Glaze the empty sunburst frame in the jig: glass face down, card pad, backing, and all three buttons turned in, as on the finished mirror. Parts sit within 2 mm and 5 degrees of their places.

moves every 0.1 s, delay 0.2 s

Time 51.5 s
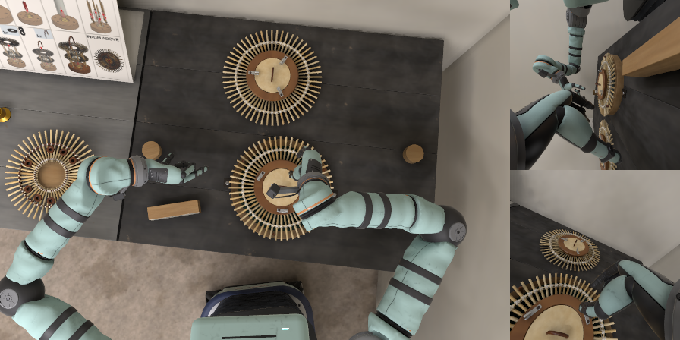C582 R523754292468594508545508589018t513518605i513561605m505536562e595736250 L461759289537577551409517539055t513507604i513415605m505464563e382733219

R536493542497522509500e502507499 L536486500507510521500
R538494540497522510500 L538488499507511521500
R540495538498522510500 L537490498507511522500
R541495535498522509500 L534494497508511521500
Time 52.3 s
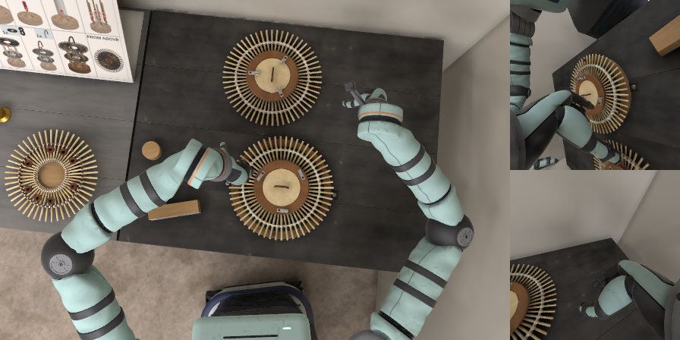C582 R554750325452585523581533548018t513518605i513561605m505536562e597737249 L488753289506580560433458561055t513507604i513415605m505464563e412713236

L500498498501500501500
hold
hold
hold
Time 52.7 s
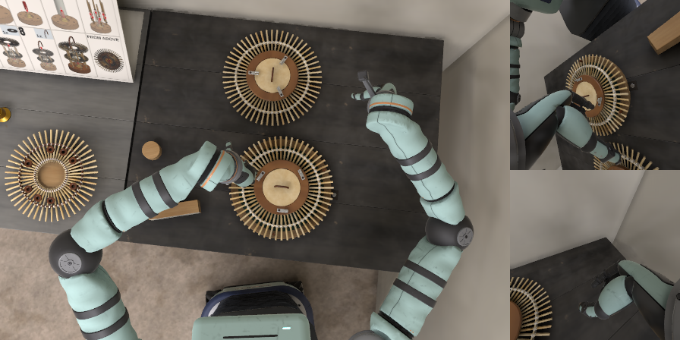C582 R557750327452584526584535542018t513518605i513561605m505536562e597737249 L490753289503579562438453562055t513507604i513415605m505464563e416710237

L499499499
hold
R498498498 L498499499
hold
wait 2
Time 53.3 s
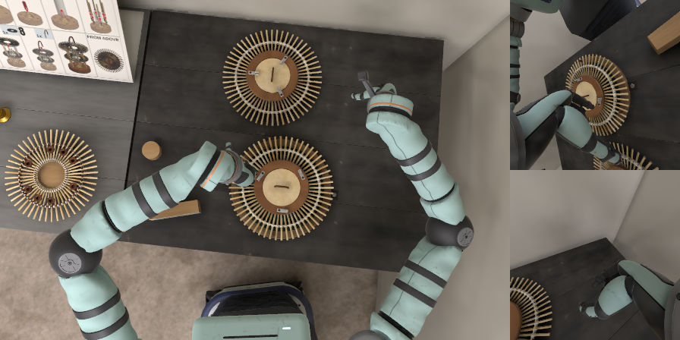C582 R557750327452584526584535542018t513518605i513561605m505536562e597737249 L489753289503579562437453562055t513507604i513415605m505464563e416710237

L499513499
L499526499
R499498499 L499523498500501499500
L500514497
